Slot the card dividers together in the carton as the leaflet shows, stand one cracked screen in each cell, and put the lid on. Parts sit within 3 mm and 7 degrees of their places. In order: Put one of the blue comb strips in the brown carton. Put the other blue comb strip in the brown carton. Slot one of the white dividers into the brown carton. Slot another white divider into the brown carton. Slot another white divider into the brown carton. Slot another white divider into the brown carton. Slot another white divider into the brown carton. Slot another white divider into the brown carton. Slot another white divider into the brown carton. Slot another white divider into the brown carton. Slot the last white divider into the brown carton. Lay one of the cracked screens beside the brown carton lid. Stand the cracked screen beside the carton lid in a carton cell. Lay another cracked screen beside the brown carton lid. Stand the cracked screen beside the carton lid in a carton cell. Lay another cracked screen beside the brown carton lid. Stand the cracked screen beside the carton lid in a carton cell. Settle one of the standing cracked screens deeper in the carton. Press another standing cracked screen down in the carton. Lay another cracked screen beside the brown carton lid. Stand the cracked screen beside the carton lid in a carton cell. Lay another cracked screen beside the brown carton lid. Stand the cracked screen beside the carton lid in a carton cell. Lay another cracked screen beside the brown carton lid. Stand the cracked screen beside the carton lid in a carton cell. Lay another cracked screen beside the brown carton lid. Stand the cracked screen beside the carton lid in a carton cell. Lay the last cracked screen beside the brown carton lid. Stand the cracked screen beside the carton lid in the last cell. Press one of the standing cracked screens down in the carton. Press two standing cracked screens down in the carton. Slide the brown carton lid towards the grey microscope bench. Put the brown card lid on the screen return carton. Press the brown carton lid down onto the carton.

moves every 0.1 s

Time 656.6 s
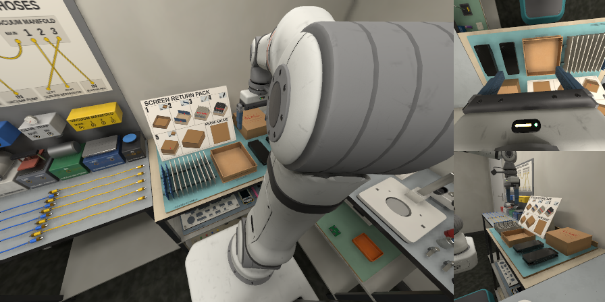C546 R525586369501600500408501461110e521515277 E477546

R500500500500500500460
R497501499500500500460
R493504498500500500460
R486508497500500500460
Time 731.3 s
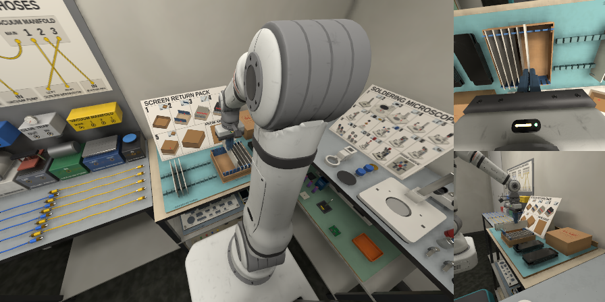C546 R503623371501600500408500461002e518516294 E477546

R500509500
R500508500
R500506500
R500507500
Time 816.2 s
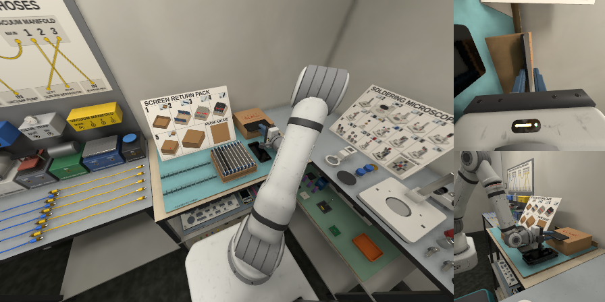C546 R545630422461512591496401511017e551539335 E477546

R500500500500500500494
hold
R500500500500500500496
hold
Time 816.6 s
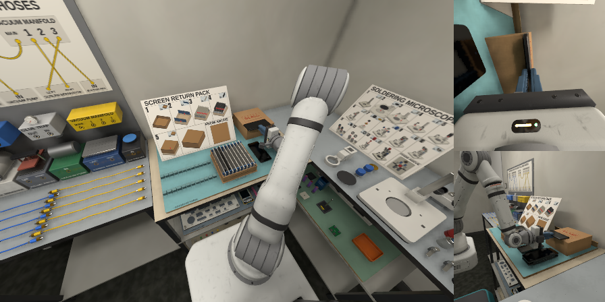C546 R545630422461512591496401511006e551539335 E477546

R500499500500500500497
hold
hold
R500500500500500500504
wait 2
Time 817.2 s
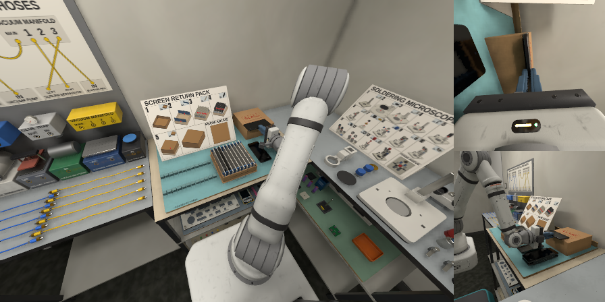C546 R545630422461512591496401511006e551539335 E477546

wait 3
R501494499
R501487499
R500477497500499499500
R498471496500498498500
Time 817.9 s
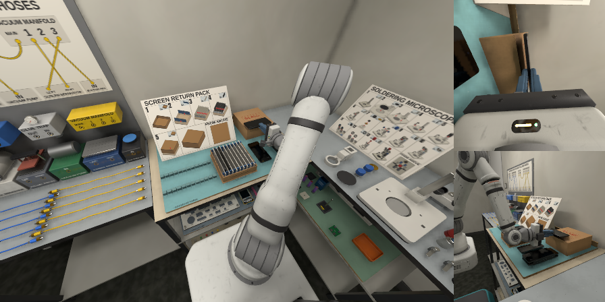C546 R545625422460512591495401511006e549535331 E477546

R494473492498496495500
R489480488497493492500
R485488485495490489500
R483494484495488487500
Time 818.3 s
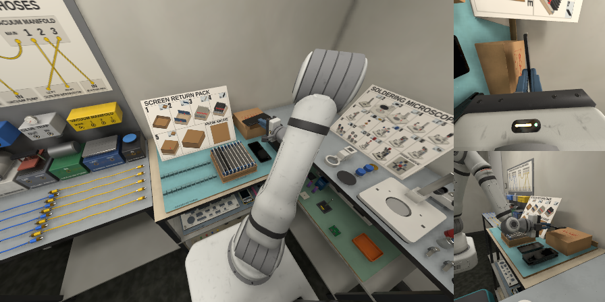C546 R541617417454520586484402514006e544528321 E477546

R482497483494487486500
R482499483494487486500
R483498483494487485500
R483498483494487486500
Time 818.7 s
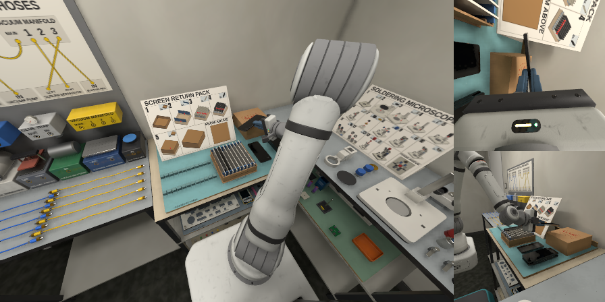C546 R534616410445538575461409517006e539523313 E477546

R483498483494487486500
R483498483494487486500
R483497483494487485500
R483498483494487486500
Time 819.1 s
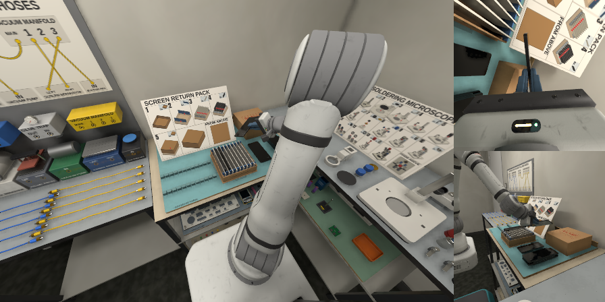C546 R528616404442553562443419516006e534520306 E477546

R484498482494487486500
R485499482494488486500
R485497482495488486500
R485497483495487486500
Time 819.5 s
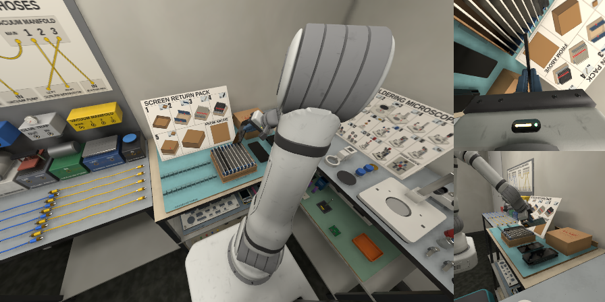C546 R522615396445569547426434510006e529517299 E477546

R485497483494487486500
R485498482494487486500
R485497482494487486500
R485497482494487486500
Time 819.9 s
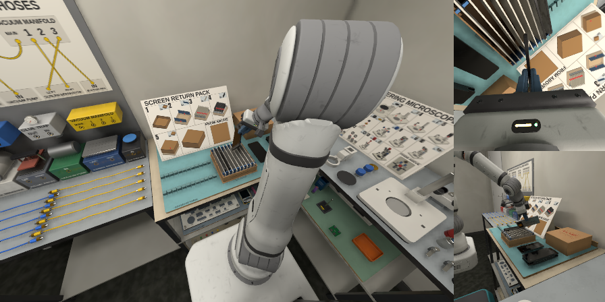C546 R515614388455584530412453498006e525516294 E477546

R485497482494488486500
R486497482494488486500
R486496483494487486500
R486496483494487486500
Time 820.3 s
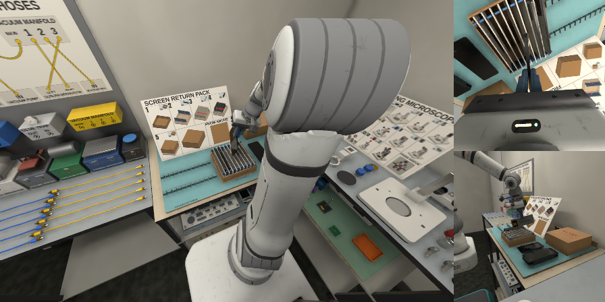C546 R509612381469594516405472485006e522516290 E477546

R487496483494487486500
R488496483494488486500
R488496485494488486500
R489497486495489488500
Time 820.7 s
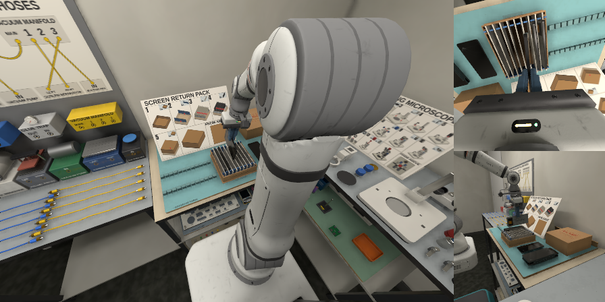C546 R504611374488599504405489469006e520515288 E477546

R492503489496492491500
R495510492497495494500
R497517496498497497500
R498520498
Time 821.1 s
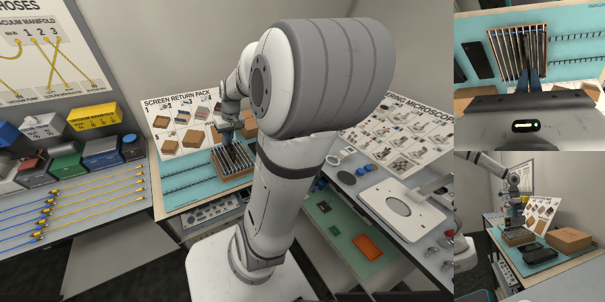C546 R502614371497600499408497461006e519516290 E477546

R500518499
R500514500500500500500
R500508500
hold
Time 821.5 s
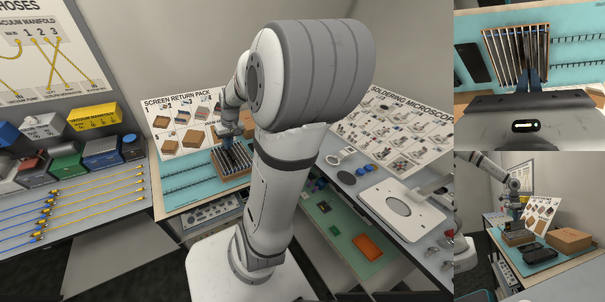C546 R501620371497600498408497461006e519516293 E477546

hold
hold
hold
hold
R500502501
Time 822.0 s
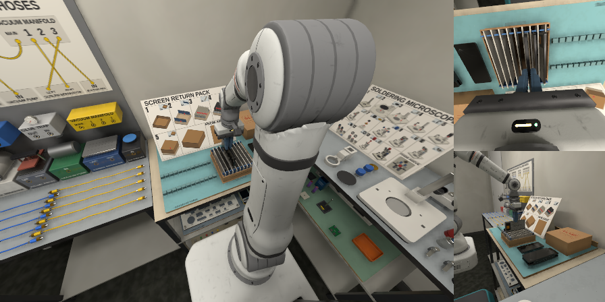C546 R501620371497600499408497461006e519516293 E477546

R500504502
R500506502
R500507501
R500509500
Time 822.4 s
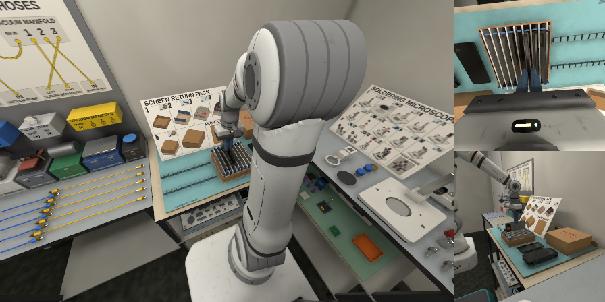C546 R501623371497600499408497461006e518516294 E477546

R500512499
R500514499
R500515500
R500514501
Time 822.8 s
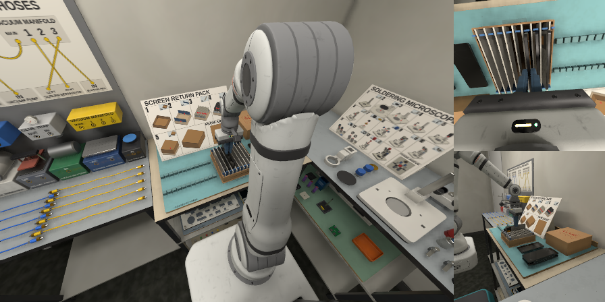C546 R501629371497600499408497461006e518517298 E477546

R500513500
R500510499
R500507499
R500506500
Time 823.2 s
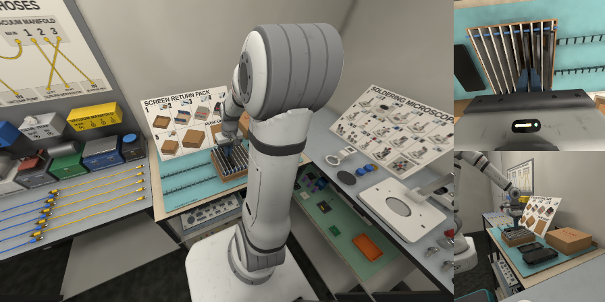C546 R501633371497600499408497461006e517518300 E477546

R500506501
R500506500
R500505500
hold
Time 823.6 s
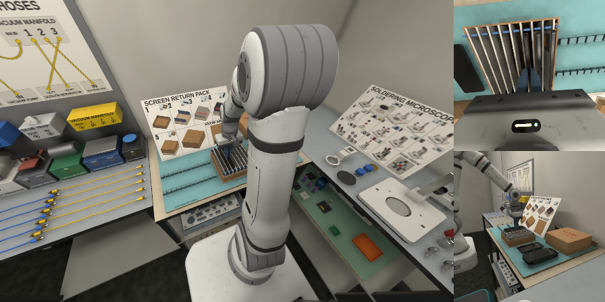C546 R501635372497600499408497461006e517518302 E477546

hold
R500504499500500500515
R500504499500500500504
hold
hold
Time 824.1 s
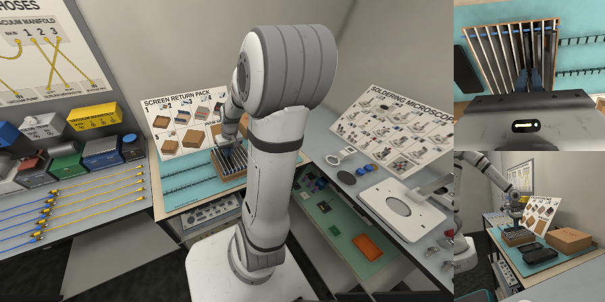C546 R501636371497600499408497461010e517518302 E477546

hold
hold
hold
R500497500
R500493500
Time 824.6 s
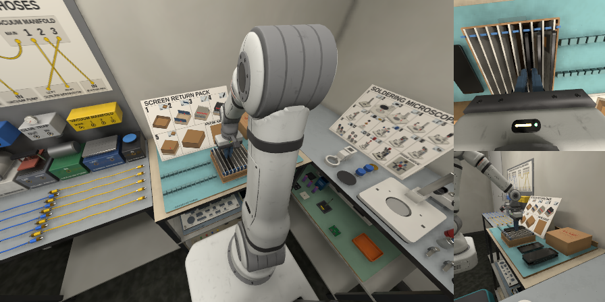C546 R501636371497600499408497461010e517518302 E477546

R501491501
R501490501
R501490500
R499490499500500499500
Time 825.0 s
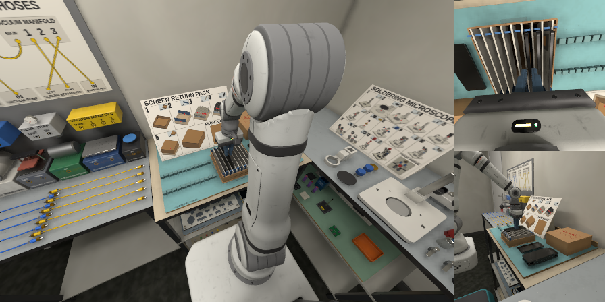C546 R501631371497600499408497461010e517517299 E477546

R494492498501500498500
R489495495501500497500
R484498493502500495500
R482499492502500494500
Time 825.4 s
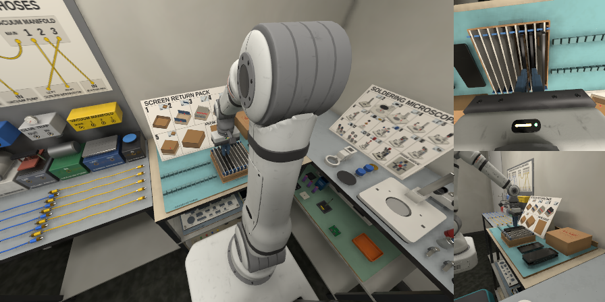C546 R498629370502600501408502461010e516517297 E477546

R482501492502500495500
R484502492502500496503
R490505495501500497500
R496507498
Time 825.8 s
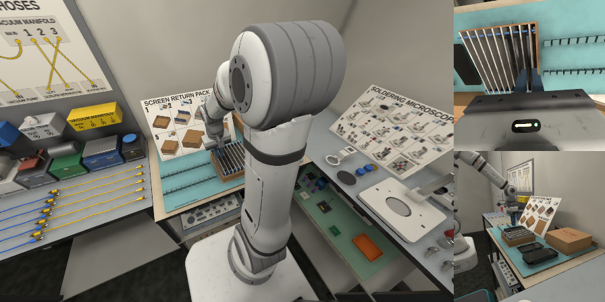C546 R491630367508600503408509461013e514517296 E477546

R500506500
R500502500
hold
hold
hold
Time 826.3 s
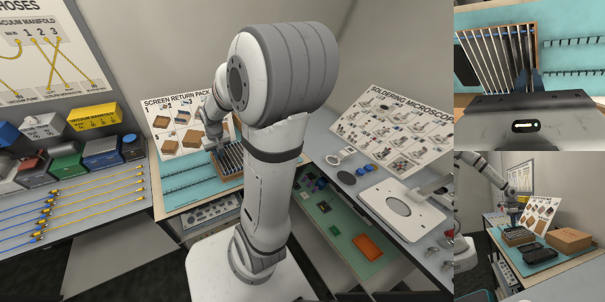C546 R491631367509600503408509461013e514517297 E477546

hold
R501503500
R501506501
R501508500
R500507500
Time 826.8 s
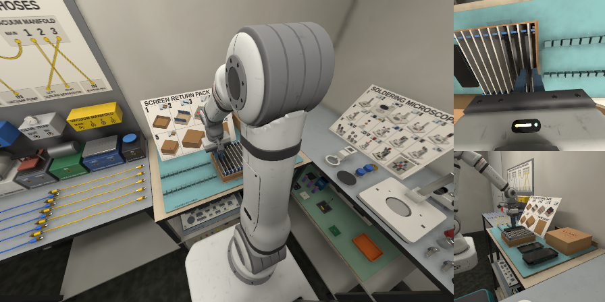C546 R491633367509600503408509461013e513517298 E477546

R500504500
hold
hold
hold
R500500500500500500497
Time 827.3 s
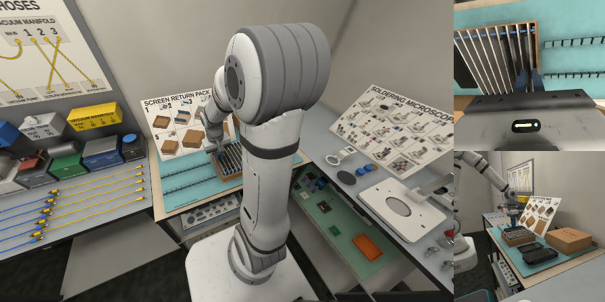C546 R491635367509600503408509461013e513517299 E477546

R500500500500500500497
R500500500500500500497
R500500500500500500497
hold
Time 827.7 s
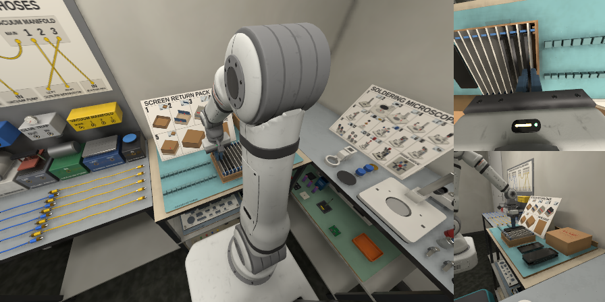C546 R491635367509600503408509461006e513517299 E477546

hold
hold
R500500500500500500497
hold
hold
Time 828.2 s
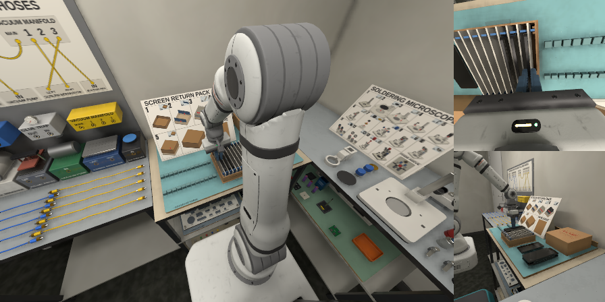C546 R491635367509600503408509461006e513517299 E477546

R501500500500500501506
R502500500499500502500
R502500500499500503500
R501500501499500503500
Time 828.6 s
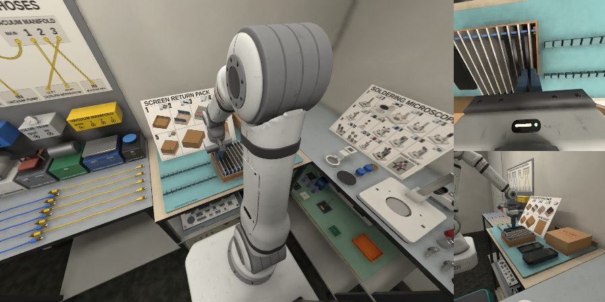C546 R492635367506600502408506461006e514517299 E477546

R501500501499500503500
R502500501499500503500
hold
hold
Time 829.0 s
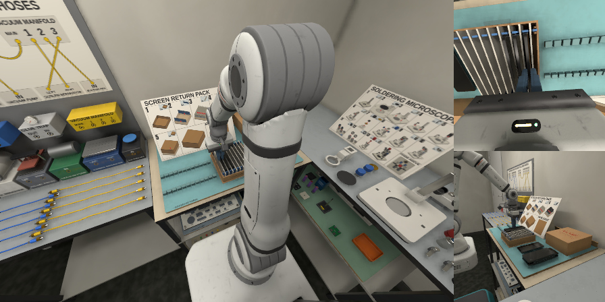C546 R492635367502600500408502461006e514517299 E477546

hold
R500500500500500500514
R500500500500500500504
hold
hold
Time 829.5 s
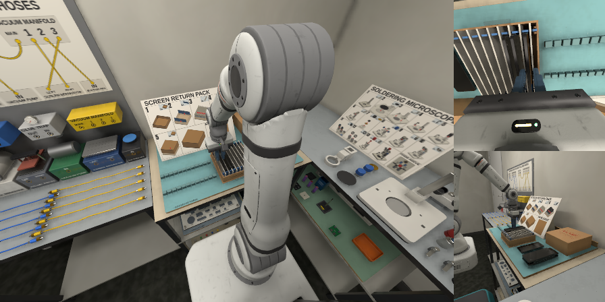C546 R492635367502600501408502461011e514517299 E477546

hold
hold
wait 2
R500496500
R500493500
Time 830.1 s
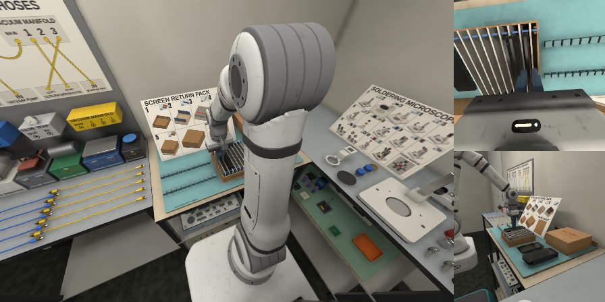C546 R492634367503600500408503461010e514517299 E477546

R500491500
R500491500
R500492500
R500493500
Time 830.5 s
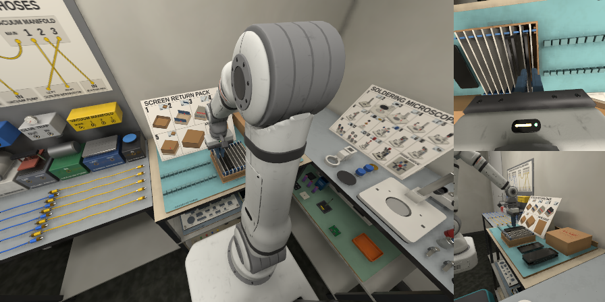C546 R492631367502600501408503461010e515517297 E477546

R500495500
hold
hold
hold
R501502500500500501518
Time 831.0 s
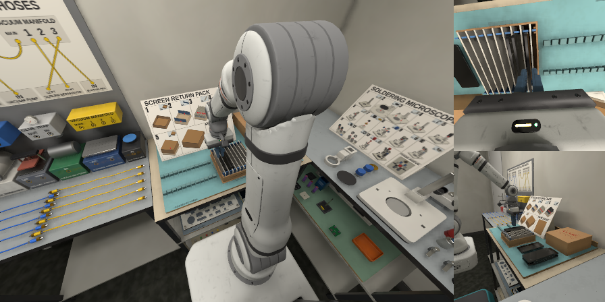C546 R492629367502600501408502461010e515517296 E477546

R502503500
R503504500499500501500
R502503500499500501500
hold
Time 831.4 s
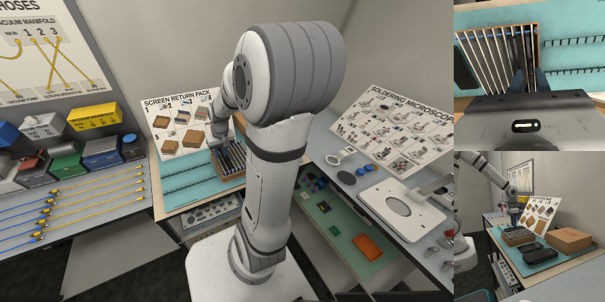C546 R493631367501600500408501461028e515517297 E477546

hold
R500500500
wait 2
R500502500
R501503500
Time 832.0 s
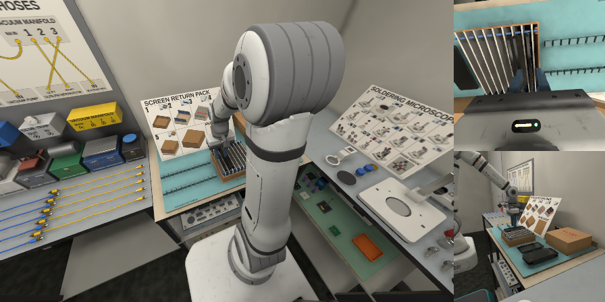C546 R493632367501600500408501461028e515517297 E477546

R500504500
R500503500
R499502499
R498501499
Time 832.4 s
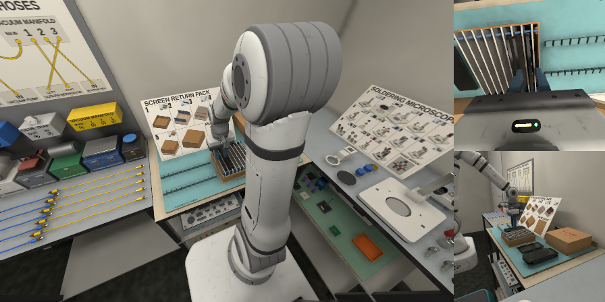C546 R493632367501600500408501461028e515517298 E477546

hold
R498501499
R498501499
R497501499
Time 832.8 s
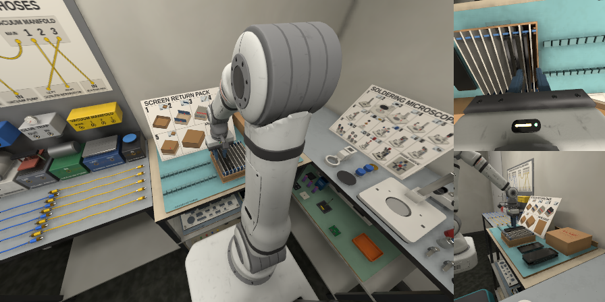C546 R492632367501600500408501461028e515517298 E477546

hold
hold
hold
R499501500
R499501499
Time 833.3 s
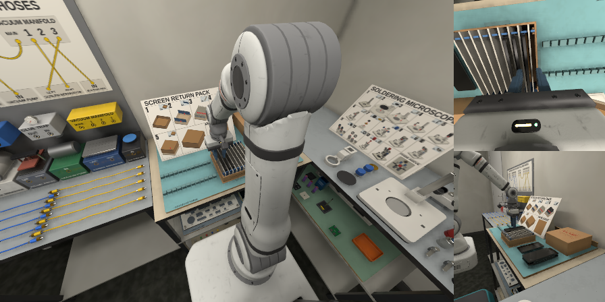C546 R492632367501600500408501461028e515517298 E477546

R499500499
R499498500
R500495500
R500492500
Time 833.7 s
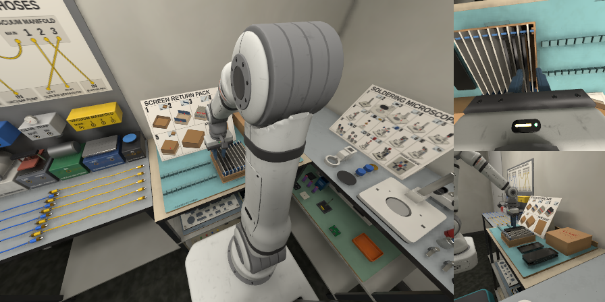C546 R492631367501600500408501461028e515517297 E477546

R500491500
R500491500
R500494500
hold
